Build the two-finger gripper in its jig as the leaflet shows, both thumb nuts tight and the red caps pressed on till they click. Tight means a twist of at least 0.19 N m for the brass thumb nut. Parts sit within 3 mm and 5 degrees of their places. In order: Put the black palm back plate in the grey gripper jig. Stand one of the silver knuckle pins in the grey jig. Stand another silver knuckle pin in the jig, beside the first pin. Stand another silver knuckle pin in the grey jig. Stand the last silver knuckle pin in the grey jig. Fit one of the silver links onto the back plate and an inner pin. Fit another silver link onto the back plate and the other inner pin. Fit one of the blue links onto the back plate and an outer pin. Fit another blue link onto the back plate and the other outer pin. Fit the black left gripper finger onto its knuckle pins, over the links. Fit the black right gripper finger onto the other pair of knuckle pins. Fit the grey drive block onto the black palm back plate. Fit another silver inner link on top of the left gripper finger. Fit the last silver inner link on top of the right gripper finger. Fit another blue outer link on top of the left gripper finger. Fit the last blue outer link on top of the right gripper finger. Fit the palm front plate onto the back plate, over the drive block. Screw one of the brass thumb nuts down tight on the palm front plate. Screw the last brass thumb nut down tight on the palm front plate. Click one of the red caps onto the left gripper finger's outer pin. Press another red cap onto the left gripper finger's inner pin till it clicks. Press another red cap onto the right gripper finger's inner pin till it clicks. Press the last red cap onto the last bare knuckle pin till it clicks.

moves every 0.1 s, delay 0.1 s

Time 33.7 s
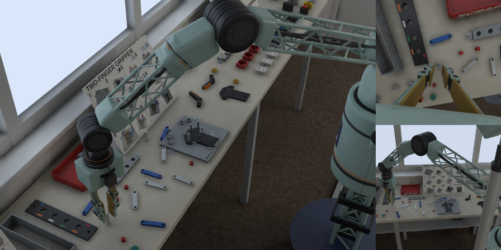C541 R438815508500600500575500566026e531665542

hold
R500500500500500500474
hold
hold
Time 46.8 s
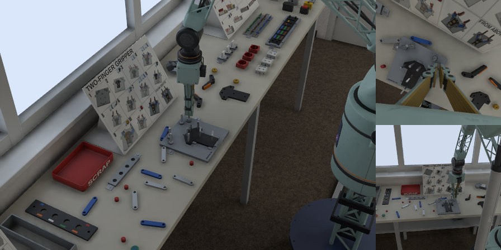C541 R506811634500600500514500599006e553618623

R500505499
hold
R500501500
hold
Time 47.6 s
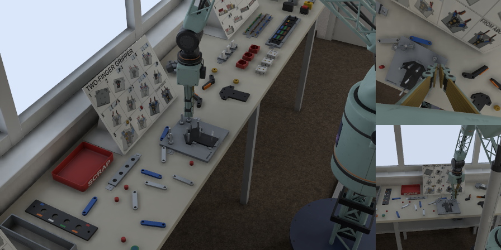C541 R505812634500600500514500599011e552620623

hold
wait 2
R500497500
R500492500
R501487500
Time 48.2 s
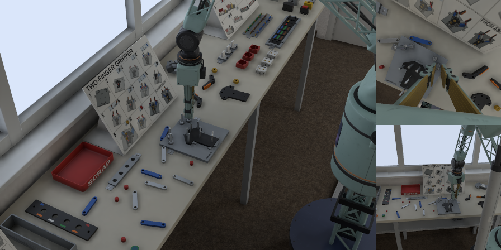C541 R505812634500600500514500599018e552619623

R500483500
R500486499
R500492498
R500499491500501499516
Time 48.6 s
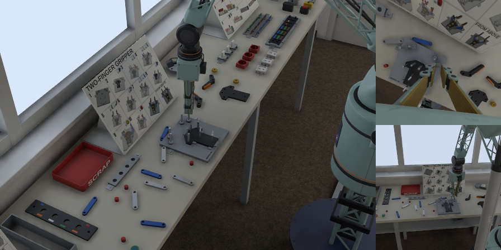C541 R505806634499600500514500599018e556615622

R498501480500503499500
R497500463500505500500
R496500447500507500500
R496500436500508500500
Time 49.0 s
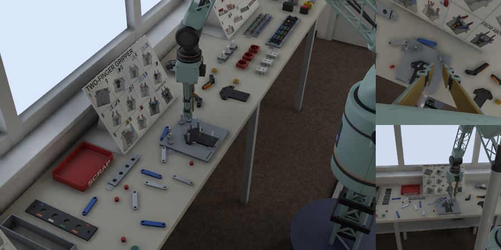C541 R505806626500600500518500598034e555615617

R495500431500509500500
R496500430499509500500
R496499429498509500500
R495500429498509500500
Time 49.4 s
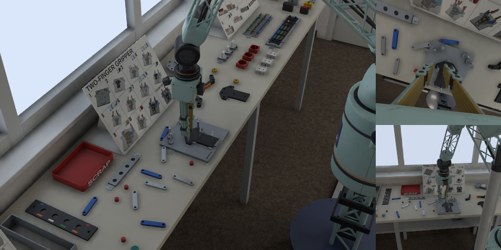C541 R503806599500600501531499595034e553614597

R495501429498509500500
R495507432498509500500
R496515439498508500500
R497521452498506500500
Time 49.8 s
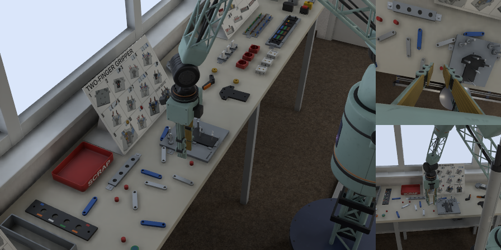C541 R501807570500600502543498590034e552616576

R498522467498504500500
R498516482
R499509493497501501500
hold
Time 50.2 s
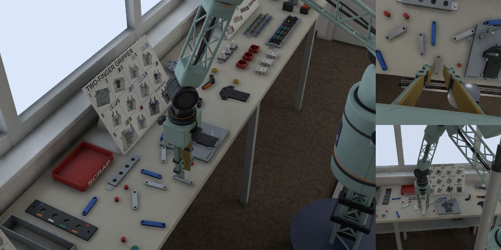C541 R499815555501600502549498587034e549624565

R500500500
hold
hold
hold
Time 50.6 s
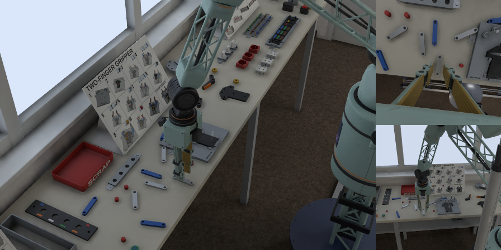C541 R499815554500600500549500587034e548624566

hold
R500503500
R500507500
R500513500
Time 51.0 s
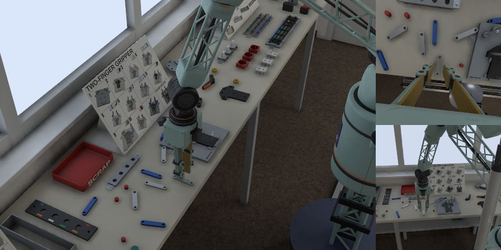C541 R499816554500600500549500587034e548624566

R500516500
R500515500
R500510500
hold
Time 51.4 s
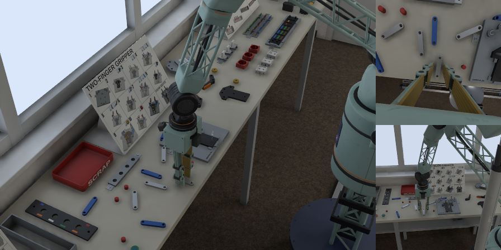C541 R499821554500600500549500587034e545628565

hold
R500500500500500500466
hold
hold
hold
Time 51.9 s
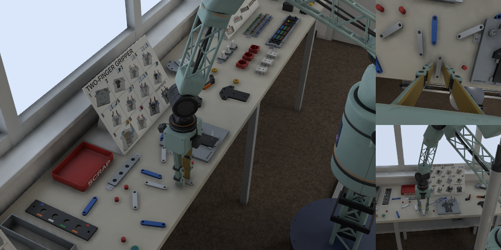C541 R499822554500600500549500587034e544629565

hold
hold
hold
hold
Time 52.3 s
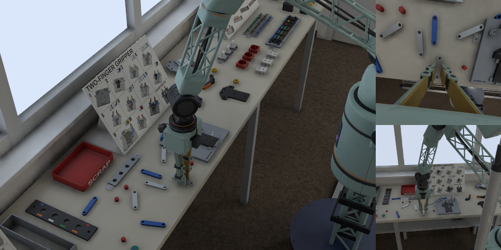C541 R499822554500600500549500587015e544629565

R500494500
R500487501
R500480504500499500500
R499478509500497500500
R498481523500494499500
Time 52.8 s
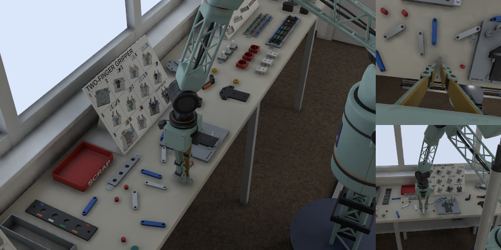C541 R499818555500600500549501587015e547625566

R496485537500490499500
R495489553500485499500
R494487564501482500500
R494485569501481500500
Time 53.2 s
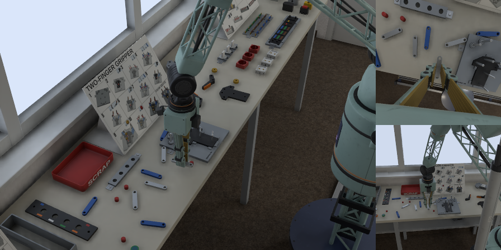C541 R498811569500600499536501593015e549620577

R495486569501481500500
R495489564502482500500
R495491556502485500500
R496495541502489500500
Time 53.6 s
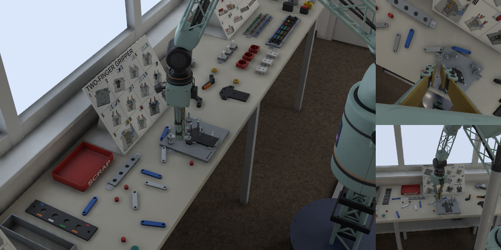C541 R496806597500600498509502600015e551616597

R498501527502493500500
R499503513503496500500
hold
hold
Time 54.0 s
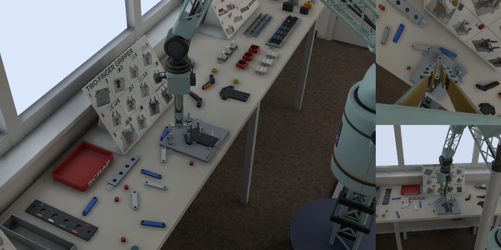C541 R495805610500600498497502600015e551617606

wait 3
R500500500
hold
hold
R500502500
R500503500
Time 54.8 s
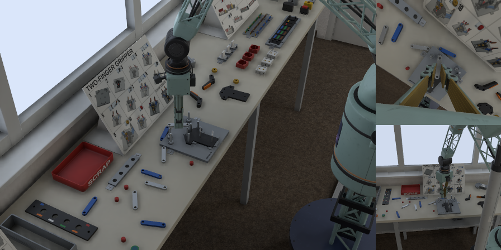C541 R495805610500600500497500600015e551617605

R500505500
R501505500
R501507500
R500508500
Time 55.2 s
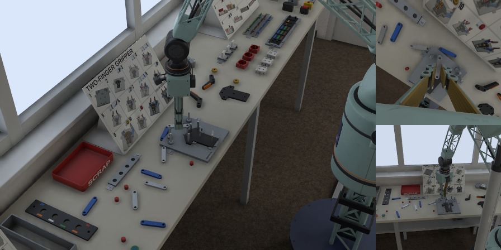C541 R495807610500600500497500600015e550618605

R500512500
R500515500
R500517500
R500516500
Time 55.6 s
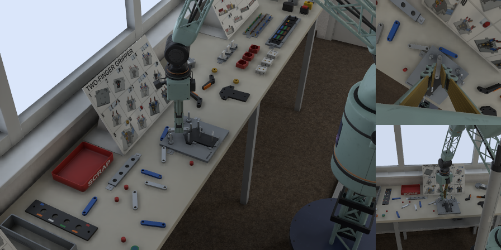C541 R495811610501600500497500600015e548621605

R500514500
R500510500
R500504500
hold
